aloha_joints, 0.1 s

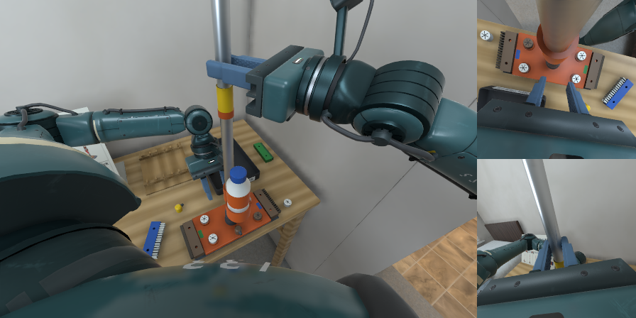R joints 77 11 -68 115 -122 27 -155, 331 212 458, 4 100 -3, 100 -4 0, 21. L joints 47 70 -62 115 93 -80 -81, 344 261 104, -17 -31 -93, -86 51 -1, 40. Torso joints 357. Base. Head 32 46. Camera 98 42 567, 59 37 -72, 52 -85 0
[0.816, 1.215, -1.076, 2.004, 1.616, -1.394, -1.420, 0.37, 1.343, 0.200, -1.186, 2.003, -2.121, 0.478, -2.701, 0.19, 0.357, 0.000, 0.000, 0.000, 0.551, 0.798]

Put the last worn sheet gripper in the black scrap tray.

[0.933, 0.958, -1.107, 1.818, 1.565, -1.603, -1.638, 0.37, 1.341, 0.201, -1.188, 2.003, -2.124, 0.480, -2.701, 0.00, 0.357, 0.000, 0.000, 0.000, 0.551, 0.798]
